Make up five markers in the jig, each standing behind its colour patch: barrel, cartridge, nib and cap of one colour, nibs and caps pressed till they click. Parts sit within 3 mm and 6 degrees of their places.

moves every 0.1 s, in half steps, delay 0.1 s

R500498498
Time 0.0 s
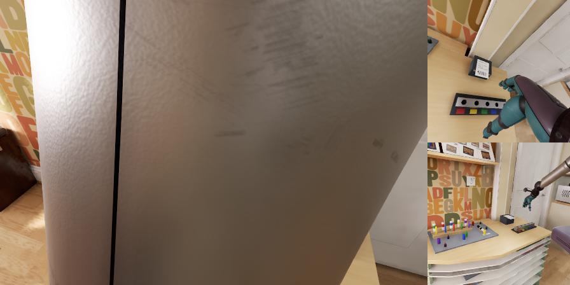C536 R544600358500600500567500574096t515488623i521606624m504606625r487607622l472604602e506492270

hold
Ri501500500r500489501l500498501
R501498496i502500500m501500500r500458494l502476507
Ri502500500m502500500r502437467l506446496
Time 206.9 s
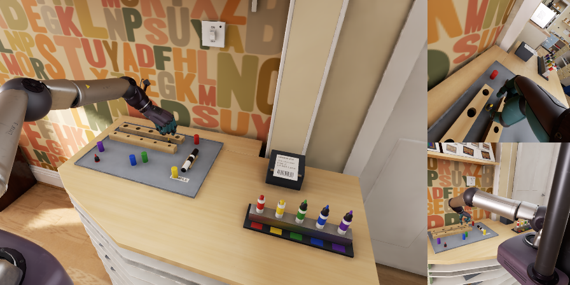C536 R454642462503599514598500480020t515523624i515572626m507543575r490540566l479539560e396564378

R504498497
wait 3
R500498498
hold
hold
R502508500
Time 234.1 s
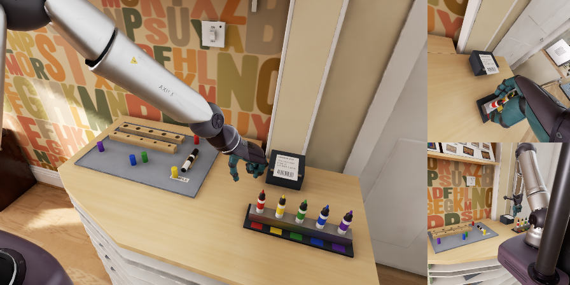C536 R519620380501600499592499538039t515519625i524574625m506574625r490541563l478540556e438505338

R381516559500478502500r500500502
R383516560500478502500l500500502
R383514560500478502500
R381514561502478500500
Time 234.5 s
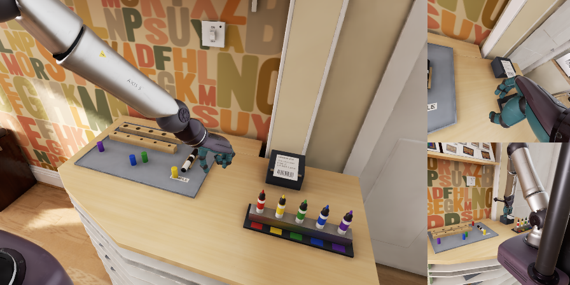C536 R501622390501600499587499549040t515519625i524574625m506574625r490541565l478540558e428504342

R381514559502478500500l501499501
R383516560500478502500
R383516560500478502500
R385516560500478502500
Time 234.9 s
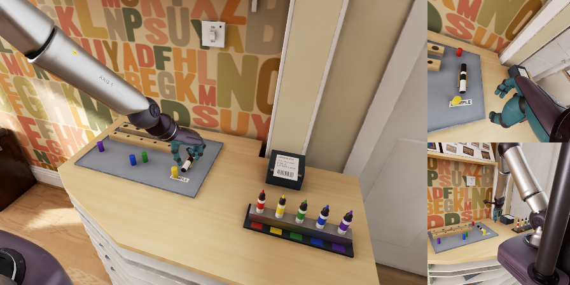C536 R477625403501600499578500562040t515519625i524574625m506574625r490541566l479539560e413506347

R383514560502478500500
R383514560500478500500
R383514560500478500500
R385514560500478502500
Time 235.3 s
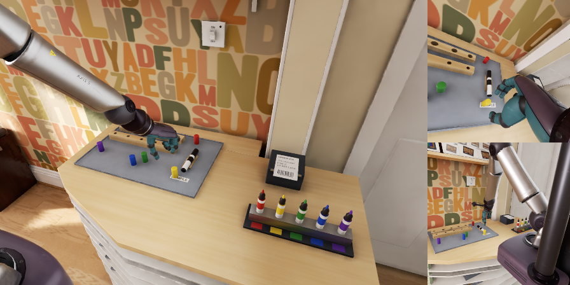C536 R459628413501600500570500571040t515519625i524574625m506574625r490541566l479539560e403508349

R383516560502478502500
R383514560502478502500
R383514560502478500500
R385514560500478500500
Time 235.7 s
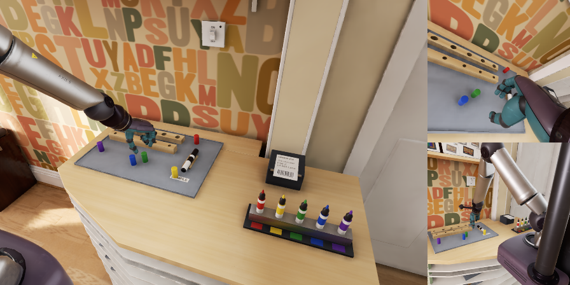C536 R435631426500600500559500581040t515519625i524574625m506574625r490541566l479539560e391513352

R385514560500478500500
R385514560500478502500
R384514558502478502500
R384514558502478500500
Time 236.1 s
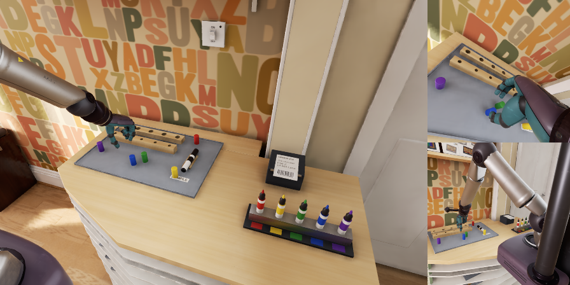C536 R417634436500600500549500587040t515519625i524574625m506574625r490541566l479539560e384517354

R386514558502478500500
R396516553500480500500e479538520
R416518544500484502500
R440522531502488502500
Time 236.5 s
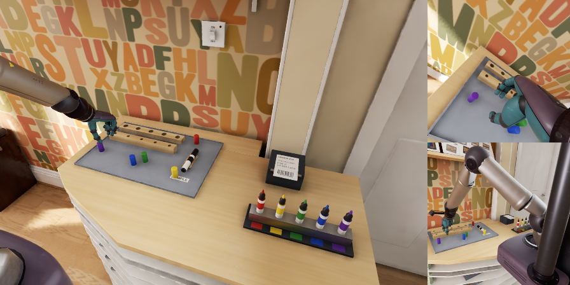C536 R396636447500600500536500593040t515519625i524574625m506574625r490541566l479539560e378524356

R461524519
R479520509502496500500
R492514503
R500508500
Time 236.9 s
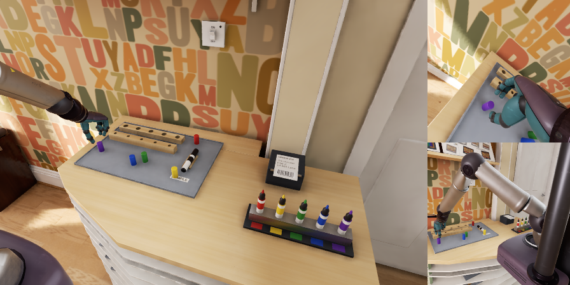C536 R388641452500600500531500595040t515519625i524574625m506574625r490541566l479539560e377529359

hold
hold
hold
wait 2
R502496496
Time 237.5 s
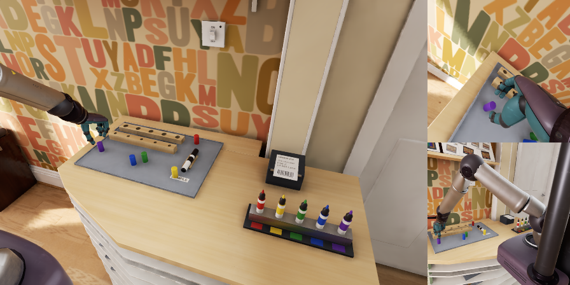C536 R387642452500600500531500595040t515519625i524574625m506574625r490541566l479539560e376530360

hold
hold
hold
R502510496
R502522496
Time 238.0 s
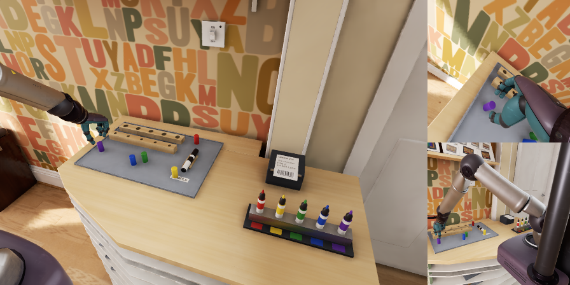C536 R388642452500600500531500595040t515519625i524574625m506574625r490541566l479539560e376530360

R502534496
R502534498
R500528498
R500518498
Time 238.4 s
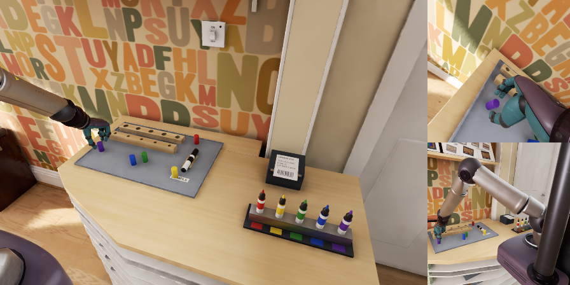C536 R388648452500600500531500595040t515519625i524574625m506574625r490541566l479539560e375534362

hold
hold
hold
Rt500506499i500496500m500495500
hold
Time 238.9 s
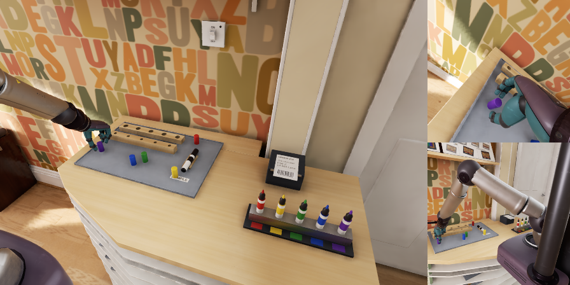C536 R388650452500600500531500595038t515520625i524573625m506573625r490541566l479539560e375535362

Rt500505500i500496500m500495500
Rt500503500i500496500m500495500
Rt500503500i500496500m500495500
Rt500504500i500496500m500495500
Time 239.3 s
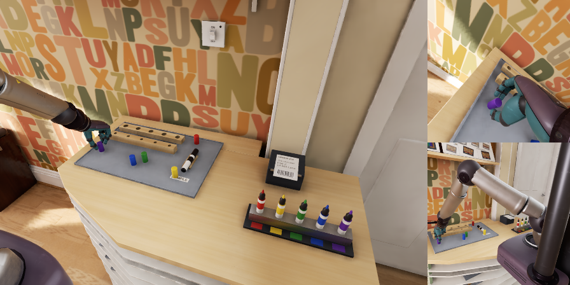C536 R388650452500600500531500595027t515526624i524568625m506567625r490541566l479539560e375535362

Ri500496500m500495500
Rt500503500i500496500m500495500
Rt500504500i500496500m500495500
Rt500501500i500496500m500498500
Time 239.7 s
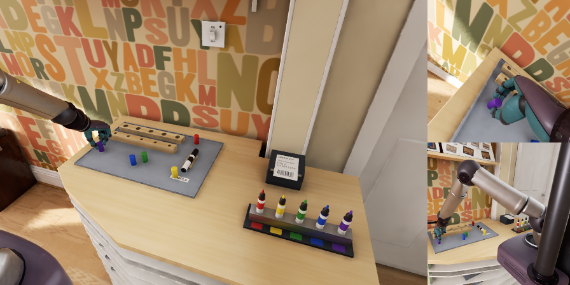C536 R388650452500600500531500595017t515529624i524563625m506561626r490541566l479539560e375535362

R502496498t500499500i500496500m500501500
R502490498i500495500
R502478496t500502500i499500500m500499500
R509460493t501512497i499497499m500494498r500500499l500500499
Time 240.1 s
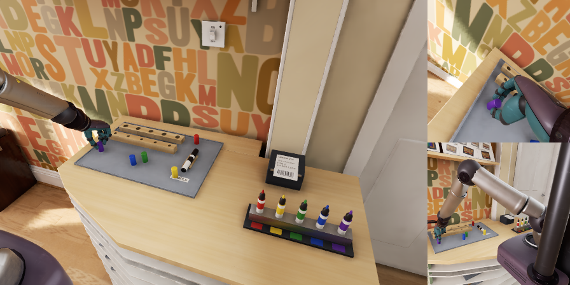C536 R388648452500600500531500595018t515528625i524559626m506561626r490541566l479539560e375534362

R520446488500502500500t502518495i499495498m499492497r500500497l501500497
R545440478500508500500t501514496
R571442467500512500500t501514496i499493498m499492497r500500497l501500497
R597452454500514500500t502516495i498491497m500491496r500500497l501500497
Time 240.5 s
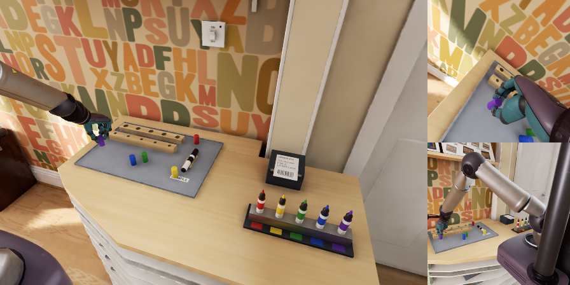C536 R394639449500600501535500594013t515532624i524560626m506559625r490540563l479539557e379526358

R612464446500516500500
R619474441498518500500t502518494i498490496m500491496r500500497l500500498
R620478441500520500500t502519494l500500498
R620480441500520500500r500501497l500500498
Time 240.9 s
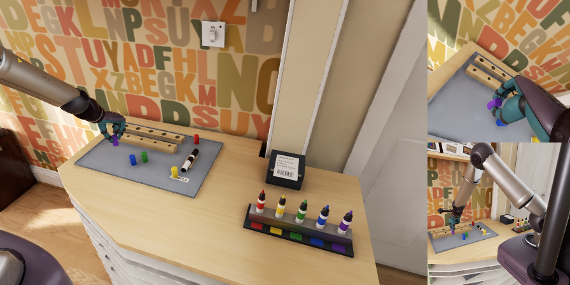C536 R415633439500600500544500590012t515531624i524559625m506559625r491540559l479539554e387517354

R620482441500520500500t502520494m500490496l500501498
R622482441500518500500t502520493i498490497
R622482441500518500500t502521493r499501498
R623482439498518500500i498489496l500501499
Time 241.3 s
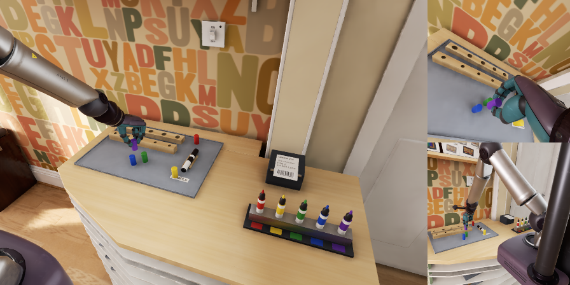C536 R436630428500600501555500584012t515532624i524560625m507559625r490541557l479540552e397512352

R620482441498520500500m499489495r499501499
R620480441500520500500t503522492r500502499l500501499
R621480439500520500500i498489496l500501499
R623480439500520500500
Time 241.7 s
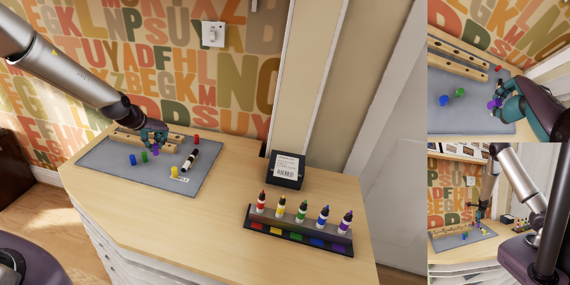C536 R455627419500600500563500577012t514532624i524559625m506559625r490543556l478541551e406508349

R622482441500518500500t503523491i497488495m499488494
R622482441500518500500t504524491
R620482441500518500500
R620480441500520498500i498487495
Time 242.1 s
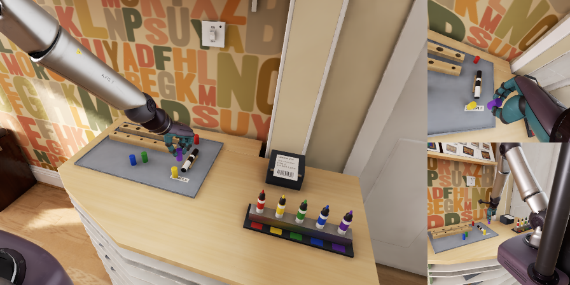C536 R477624408499600500572500570012t515532624i523560625m505559625r490543556l478542550e420505345

R620482441500520498500
R620482441500520500500
R623482439500520500500
R623480439500518500500
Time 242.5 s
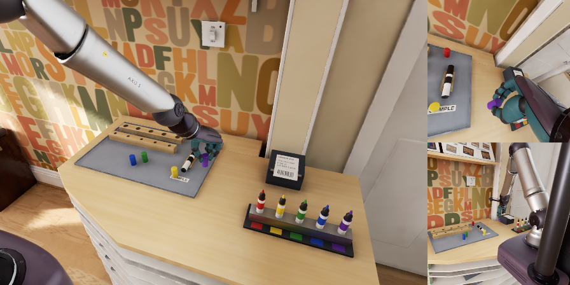C536 R498621397500600500580500560012t515532624i524559625m505558625r490543556l478542550e432504340

R620480441502518500500
R620480441502518500500
R620482441500520498500
R620482441500520498500e565516468
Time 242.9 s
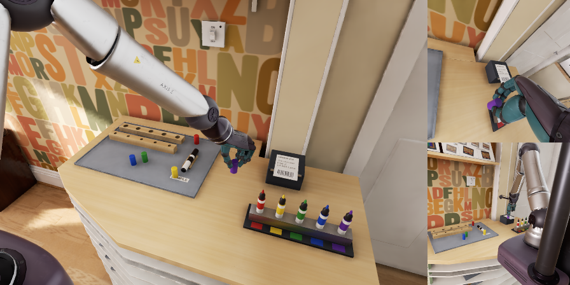C536 R520618387500600501586500551012t515532624i524559625m505558625r490543556l478542550e445505333

R618482443500520500500e565520468
R621480439500520500500
R619482441500518500500
R619482441500518498500
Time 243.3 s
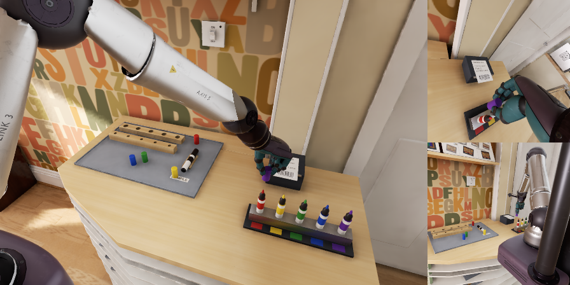C536 R542615376500600500592500540012t515532624i524559625m505558625r490543556l478542550e457508327

R619482441500518498500
R619480441500520498500
R619480441500520500500
R619482441500520500500
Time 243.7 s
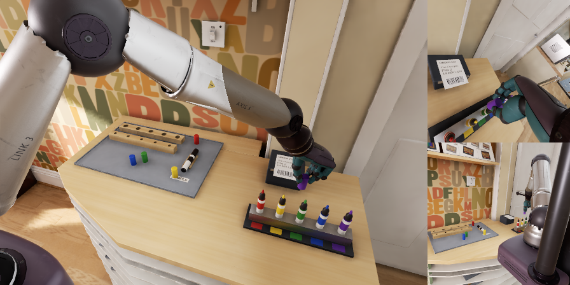C536 R566612364500600500596500527012t515532624i524559625m505558625r490543556l478542550e470517322

R616488442502518498500
R603500449500516498500
R586512457500514498500
R558522469500510498500
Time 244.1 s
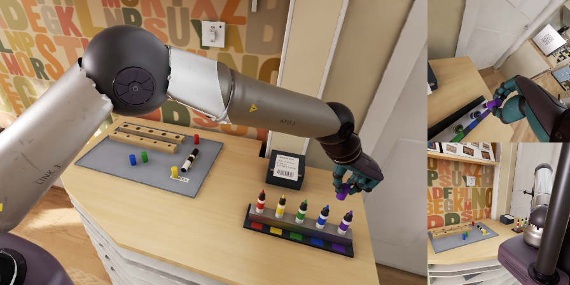C536 R584611355500600501598500518012t515532624i524559625m505558625r490543556l478542550e478525319

R533528480500506498500
R513524492
R502518496
R500508498
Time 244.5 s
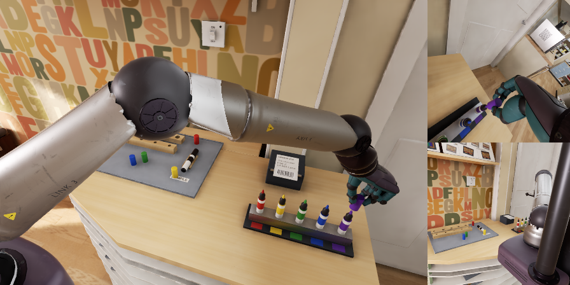C536 R590616352500600501599500514012t515532624i524559625m505558625r490543556l478542550e484534319

hold
hold
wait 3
R496498501
R494498501t502524491i497486495
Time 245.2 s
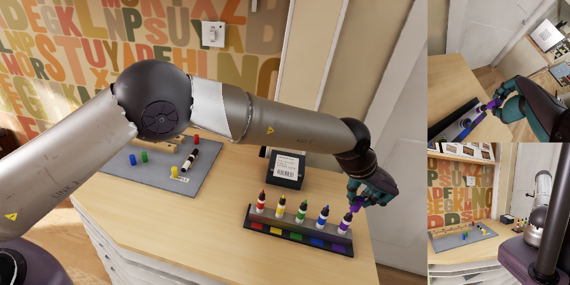C536 R590617352500600501599499514012t515532624i524559625m505558625r490543556l478542550e484534319

hold
hold
hold
R496498499
